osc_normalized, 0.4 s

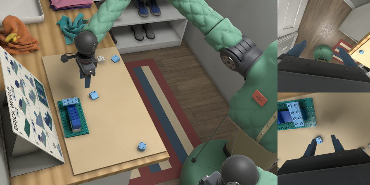R 652 -589 93, 1 0 -100, -25 -97 -1, 50. L 718 150 242, 0 0 -100, 0 -100 0, 110. Camera 1238 228 1134, -52 -44 -73, -75 64 14

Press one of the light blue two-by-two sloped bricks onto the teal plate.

[-0.281, -0.106, 0.002, -0.012, 0.001, 0.093, 0.10, 0.005, 0.000, -0.004, 0.000, 0.000, -0.002, -1.00]
